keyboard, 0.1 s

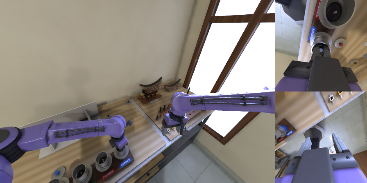R 178 468 291, 0 100 0, 98 0 18, 74. L -97 576 257, 0 100 0, -66 0 75, 14. Base. Camera 714, 0 58 81, 100 0 0

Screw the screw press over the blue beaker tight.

L> r1 e11 x8
